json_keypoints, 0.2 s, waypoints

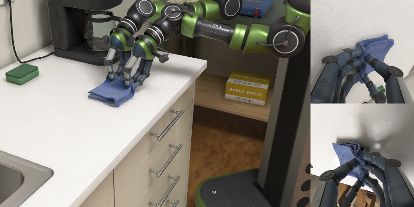R 618 -42 42, 30 34 -89, -77 -47 -44, 1, tips 0 -12 144, 12 6 145, -12 6 146. L 582 16 43, 44 10 -89, 77 46 44, 1, tips 0 11 145, 12 -9 145, -12 -6 147. Camera 882 1086 596, -29 -82 -49, -94 33 2
{"right": {"points": [582.0, -83.7, 148.9, 625.6, -37.4, 46.6, 609.4, -47.2, 37.4], "thumb": [0.0, -11.9, 144.1], "index": [11.5, 6.4, 145.0], "middle": [-11.5, 6.2, 146.3]}, "left": {"points": [528.7, 3.2, 150.3, 589.7, 20.6, 47.9, 573.4, 10.9, 38.7], "thumb": [0.0, 10.8, 145.3], "index": [11.5, -8.6, 145.2], "middle": [-11.5, -6.3, 146.8]}}

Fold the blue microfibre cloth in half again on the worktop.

{"right": {"points": [576.4, -88.4, 141.0, 620.7, -41.8, 39.1, 605.4, -51.1, 30.2], "thumb": [0.0, 12.5, 130.4], "index": [11.5, -11.1, 136.4], "middle": [-11.5, -14.6, 135.3]}, "left": {"points": [522.5, 1.0, 141.4, 584.5, 18.4, 39.6, 569.2, 9.1, 30.7], "thumb": [0.0, -16.5, 129.0], "index": [11.5, 9.9, 136.4], "middle": [-11.5, 16.1, 135.0]}}
